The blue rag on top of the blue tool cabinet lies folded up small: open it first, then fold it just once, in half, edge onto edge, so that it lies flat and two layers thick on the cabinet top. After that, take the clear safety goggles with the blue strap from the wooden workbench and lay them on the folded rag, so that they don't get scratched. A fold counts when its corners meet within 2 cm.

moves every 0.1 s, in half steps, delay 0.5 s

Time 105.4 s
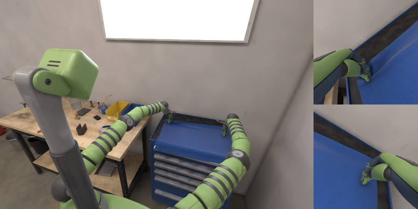C528 R635697481500600499543501590000t514539645i523548643m506548643e593640367 L528696526500600501457501410000t514464646i523451643m506450643e451631432

R504500522506500498500t501488500i500507500m500507500 L505500519514500492500t501511500i500493500m500493500
R505500524506500498500i500504500m500504500 L507498523518500491500t500507500i500497500m500496500
R507500529507500495500t501488499i500509500m500509500 L508498527520500490500t500509499i500493500m500493500
R508500533509500495500 L508498531524500489500m500494500
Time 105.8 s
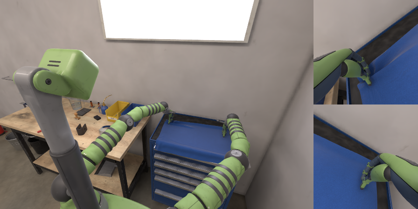C528 R636696483500600501543499590011t515527646i523553644m506553644e591641370 L528696528502600505457506410015t515475647i523445644m506445644e451630432

R508500533511500494500t500494499 L508498533525502488500m500496500
R506498532512500493500t500498500 L508498533525502488500t500502500i500501500m500501500
R507498529516500492500t499501500 L508500531525500488500t500491501i499506499m500505499
R505498530518500491500t499503500 L507500529524500489500t500480502i499512497m500507498
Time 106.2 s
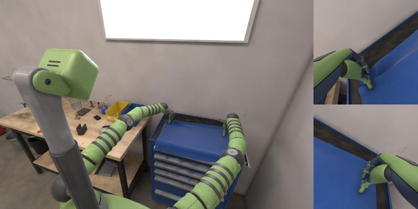C528 R638696487501600504543496590031t515514646i523560644m506560644e588643374 L530695532506599513458515410032t515486646i523439644m506439644e451630432

R505498526518500491500t499505500 L506502528524500489500t499496500i500498500m500498500
R502500523518500491500t500506500 L505500524520500490500t499502499
R502500516515500494500t500506500 L503498520518500491500t499508498
R501500513513500495500t500505500 L501498515513500495500t500504499
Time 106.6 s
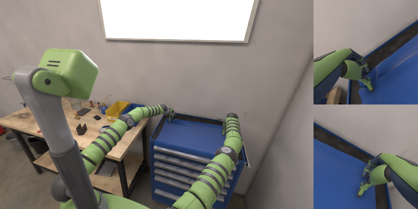C528 R640696492505599509542489590041t516509646i523565644m506564644e584645378 L532694538512596526459529413036t515489646i523437644m506437643e452629431

Lt500503499
L499500503
hold
L497500499502500499500t500504499
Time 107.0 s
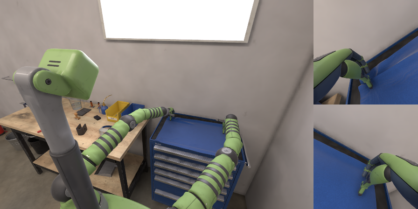C528 R641695497509598518542480589034t515515646i523565644m506565644e586645377 L533694543517591537461540417032t515482647i523436643m506435643e455630429

Rt500499500
hold
hold
R497486497498500501500t500499500 L498484494498500501500
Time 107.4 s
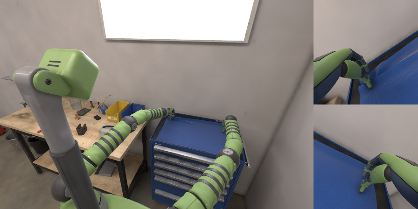C528 R641695498510597522542476588031t515518647i523565644m506565644e587646376 L534694545518590540462544419032t515482647i523435643m506435643e456631428

R495468491496500501500 L495468487496500501500
R489450472493498503500t500498500 L486450469491500504500
R485442448491496504500t500499500e537460452 L477442445487498505500t500501500
R480452420487496505500e557454419 L467452414479496508500
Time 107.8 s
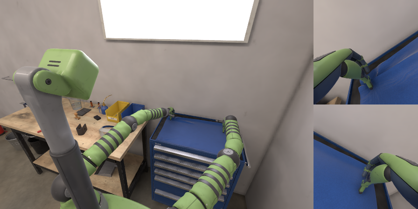C528 R642695498510597522542476588031t515518647i523565644m506565644e587646376 L534694545518590540462544419032t515483647i523435643m506435643e457631428

R475470400485496506500e564454405 L461470391476496509500t499500500
R473482388485494506500e563450395 L453484381474494510500
R471488385483494506500e553454397 L451492375475494512500t500499500
R470490383484494508500 L451492375473494513500e458408462
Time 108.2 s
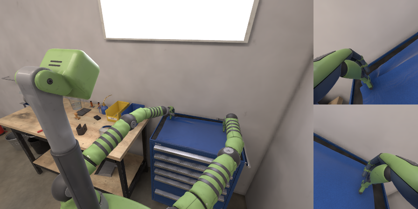C528 R641690495509598519541480589033t515517647i523565644m506565644e589641373 L533688541517592536461540417033t515483647i523435643m506435643e454623427

R471492385484494508500 L452494375473494513500e454420468
R471492385484494508500 L451494375472494511500
R471494385483494506500 L452494375472494511500
R471498385483494506500 L452500375474494510500
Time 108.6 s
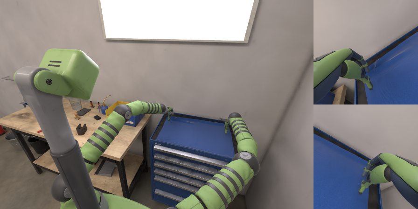C528 R637686478506599511539488591033t515517647i523565644m506565644e599633356 L526685523511596525462527412033t514483646i523435643m506435643e450603420

R472506387485494506500e514468413 L451508377474494510500
R472514393488494507500e513478416 L452518384478496509500
R475522400489496506500e511486423 L458524394479496508500
R478520421e507488440 L464524415485498506500
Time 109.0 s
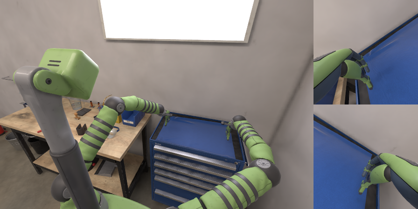C528 R632685459501600502536497593033t515517647i523565644m506565644e604625340 L518684503505599511464512408032t515483647i523435643m506435643e442589414

R484516442494498502500e503490458 L472520438489498504500
R490508468e502496478 L482512464
hold
L495500493498500501500
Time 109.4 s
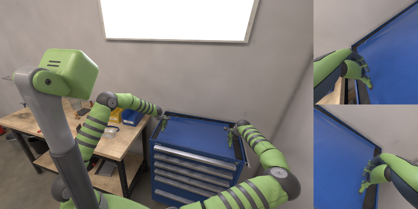C528 R628687442498600495533505594033t515517647i523565644m506565644e606620326 L511686483500600498466498406032t515483647i523435643m506435643e437581408

hold
hold
hold
hold
